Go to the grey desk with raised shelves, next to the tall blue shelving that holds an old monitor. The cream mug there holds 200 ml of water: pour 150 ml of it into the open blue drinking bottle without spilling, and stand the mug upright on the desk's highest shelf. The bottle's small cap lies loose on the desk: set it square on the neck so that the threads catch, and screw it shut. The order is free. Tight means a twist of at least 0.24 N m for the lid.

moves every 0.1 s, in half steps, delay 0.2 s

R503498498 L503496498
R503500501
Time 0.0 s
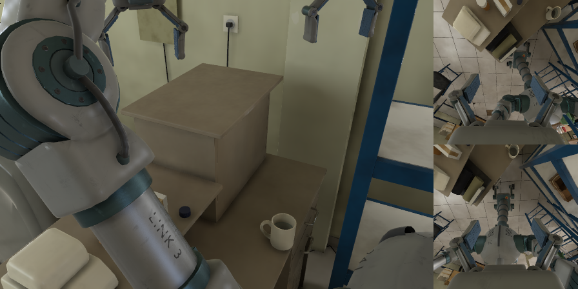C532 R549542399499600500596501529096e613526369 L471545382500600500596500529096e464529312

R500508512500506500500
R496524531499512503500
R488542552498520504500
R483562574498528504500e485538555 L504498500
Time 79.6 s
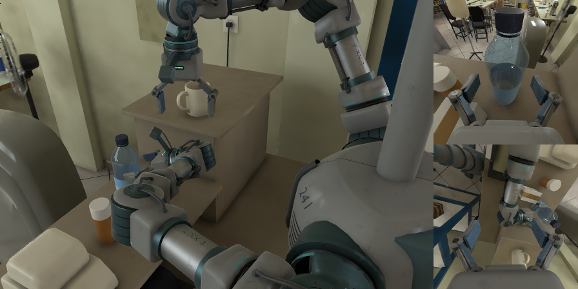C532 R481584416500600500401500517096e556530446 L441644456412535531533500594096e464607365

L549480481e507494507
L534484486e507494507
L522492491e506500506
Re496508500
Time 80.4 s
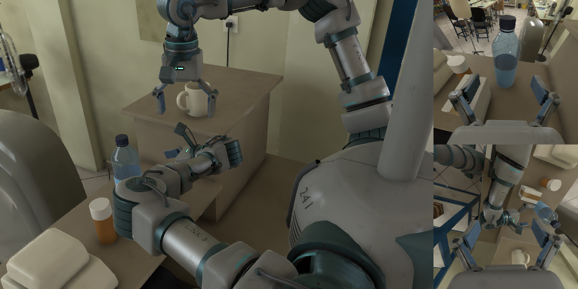C532 R481585416500600500401500517096e555531446 L456639451411535531533500594096e465605366

hold
hold
hold
hold
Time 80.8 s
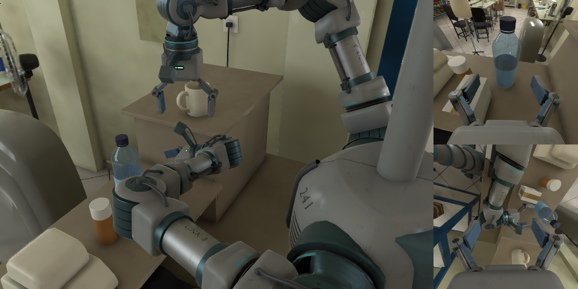C532 R481584416500600500401500517096e556530446 L456639451411535531533500594096e464605366

L501496497
hold
hold
hold
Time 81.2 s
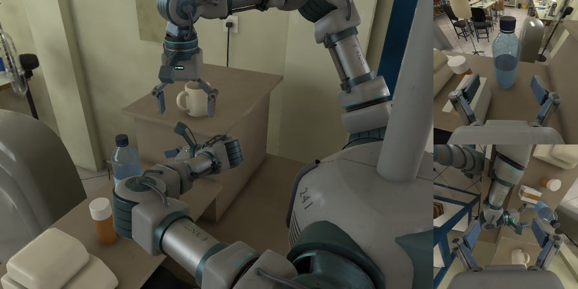C532 R481584416500600500401500517096e555530446 L456639451411535531533500594096e465605366

hold
hold
hold
hold
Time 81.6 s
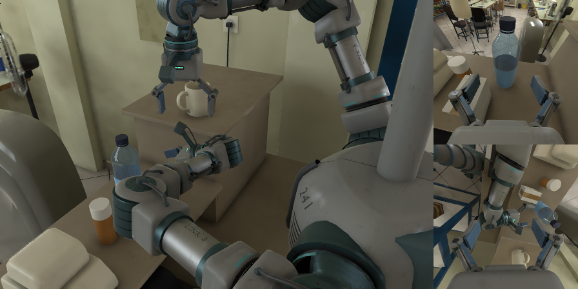C532 R481584416500600500401500517096e555530446 L456639451411535531533500594096e465605366

hold
hold
hold
hold
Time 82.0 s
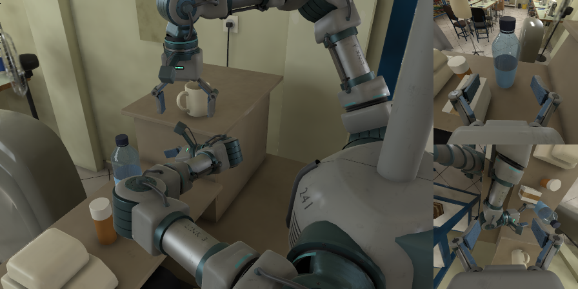C532 R481584416500600500401500517096e555530446 L456639451411535531533500594096e465605366

done
